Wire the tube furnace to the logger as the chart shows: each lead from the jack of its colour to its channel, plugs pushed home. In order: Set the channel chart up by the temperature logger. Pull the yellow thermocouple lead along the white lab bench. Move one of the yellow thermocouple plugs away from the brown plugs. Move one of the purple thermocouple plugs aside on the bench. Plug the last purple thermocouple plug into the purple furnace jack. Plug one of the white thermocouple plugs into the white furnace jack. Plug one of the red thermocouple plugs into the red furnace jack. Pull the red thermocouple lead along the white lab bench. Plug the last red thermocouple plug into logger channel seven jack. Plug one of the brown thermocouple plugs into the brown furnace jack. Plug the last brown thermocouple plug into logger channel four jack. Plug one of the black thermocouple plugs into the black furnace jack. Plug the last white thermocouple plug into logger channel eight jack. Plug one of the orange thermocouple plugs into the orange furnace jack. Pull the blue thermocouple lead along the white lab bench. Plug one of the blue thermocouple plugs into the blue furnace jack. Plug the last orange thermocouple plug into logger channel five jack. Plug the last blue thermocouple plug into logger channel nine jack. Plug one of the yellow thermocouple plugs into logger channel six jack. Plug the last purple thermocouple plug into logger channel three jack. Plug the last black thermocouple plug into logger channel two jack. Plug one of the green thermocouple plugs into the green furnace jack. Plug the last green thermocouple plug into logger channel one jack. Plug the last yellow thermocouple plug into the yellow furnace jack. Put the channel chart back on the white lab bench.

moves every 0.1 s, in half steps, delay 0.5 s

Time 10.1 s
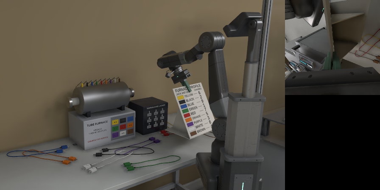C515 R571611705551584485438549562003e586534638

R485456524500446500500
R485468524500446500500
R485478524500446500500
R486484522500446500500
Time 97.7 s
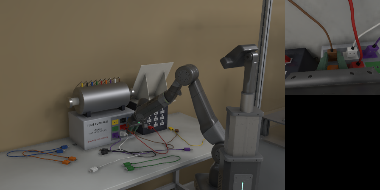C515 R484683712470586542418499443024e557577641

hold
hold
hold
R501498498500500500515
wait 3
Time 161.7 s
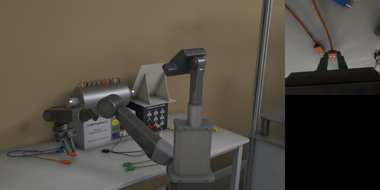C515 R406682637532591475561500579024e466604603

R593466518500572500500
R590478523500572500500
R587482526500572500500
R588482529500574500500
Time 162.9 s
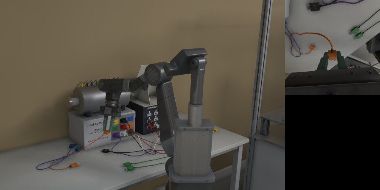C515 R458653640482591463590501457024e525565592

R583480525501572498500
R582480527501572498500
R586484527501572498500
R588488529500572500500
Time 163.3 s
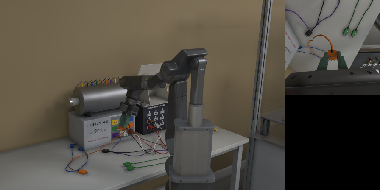C515 R478650646465591478555501416024e540561580

R580494536500572500500
R569504547501572498500
R550518568501572498500
R527534583501568498500
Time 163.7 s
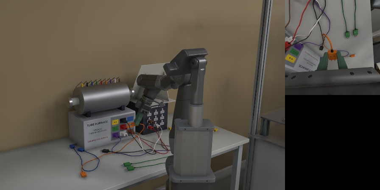C515 R496646651459591499504501400024e548561567

R490550596501552498500
R458560600501534498500
R439566599501520498500
R431566589500514500500
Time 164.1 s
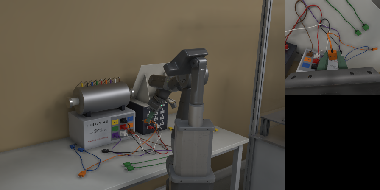C515 R512646660464591521453501412024e549561563

R433562583502510501500
R440558577502510501500
R448546569
R458530556501504498500
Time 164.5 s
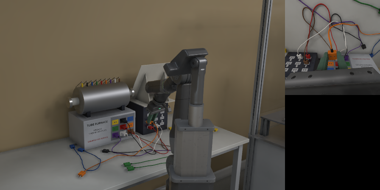C515 R509656680474591531425501433024e541562584

R472516536
R483506520
R493500510502500501500
hold
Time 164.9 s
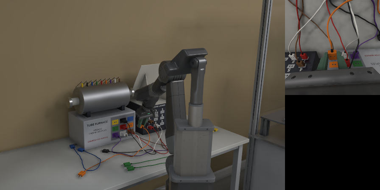C515 R496669697476591533420501440024e530567603

hold
hold
hold
hold
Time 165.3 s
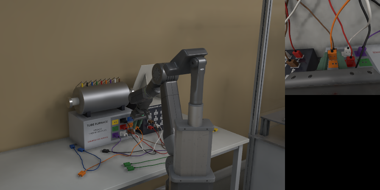C515 R491672704478591534419502441024e526569609

R501500496
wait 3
R500498500
R496498502499502502500
R492498504
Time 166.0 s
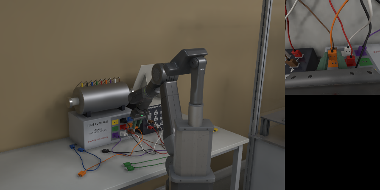C515 R491673704477591534419502441024e526569609

R493498507
R494498508
R494498508
R494498508
R494498508
R495498506
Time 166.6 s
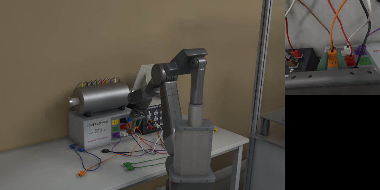C515 R489673705477591534418501442024e525570610

R495498506
R495500506
hold
hold
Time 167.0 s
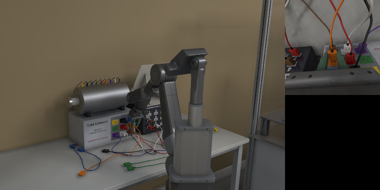C515 R488673707477591534418501442024e524571612

R499498502
R497498505
R494498508
R493498510
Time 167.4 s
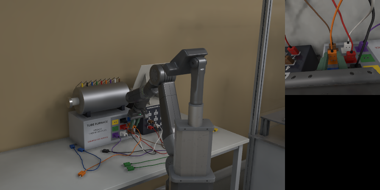C515 R487673709477591534418501442024e523571613

R493496510
R492498511
R492498514
R491498516
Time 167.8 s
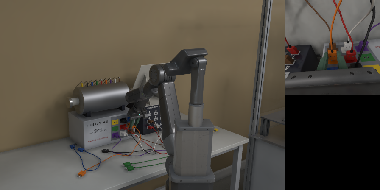C515 R486673710477591533418501442024e523572613

R491498516
hold
hold
R492498514505500503500
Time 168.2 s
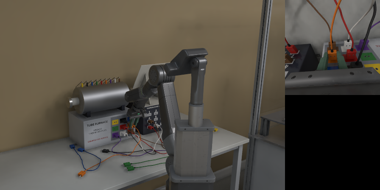C515 R485672711478592533418501442024e522573615

hold
hold
R497498508
R503498500
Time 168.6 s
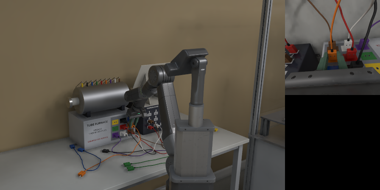C515 R485672711478592532418501442024e522573616

R504498498
hold
hold
hold
